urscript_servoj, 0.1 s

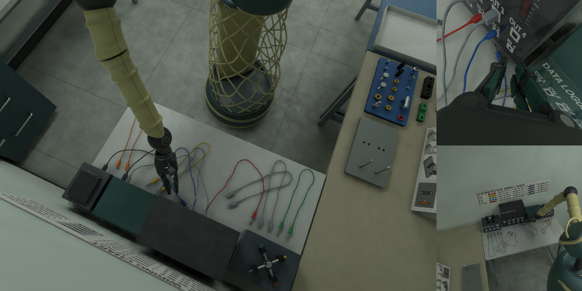R joints 125 58 2 96 5 13 123, 744 -668 85, 63 -10 -77, -15 -99 0, 18. Torso joints 831. Base. Camera 983 -580 1175, -30 13 -95, 34 94 2
servoj([2.1763, 1.0210, 0.0396, 1.6708, 0.0841, 0.2293, 2.1551])
rq_move(214)
set_torso([0.831])
set_base([0.000, 0.000, 0.0000])

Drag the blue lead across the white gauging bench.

servoj([2.1359, 1.0326, 0.0757, 1.6487, 0.0745, 0.2285, 2.1526])
set_base([0.000, 0.000, -0.0003])
